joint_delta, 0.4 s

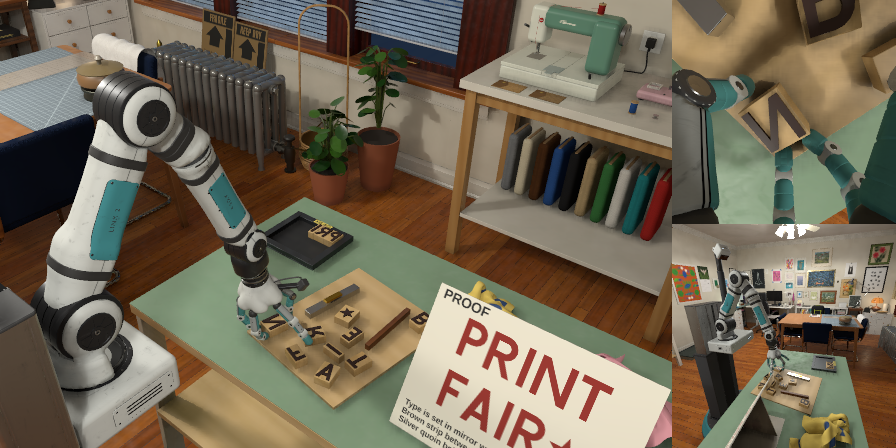R joints 3 22 135 -9 14 -160, 464 -31 28, 16 -5 -99, -95 25 -17, 54, tips 0 -53 147, 111 -36 129, 15 21 147, -15 21 147, -111 -36 129. Torso joints 654. Base. Camera -299 -827 1044, 65 52 -56, 63 -78 1

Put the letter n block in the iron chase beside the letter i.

R500500500500500499474t500516499i500500500m493490499r507490500l500500500 B500500500
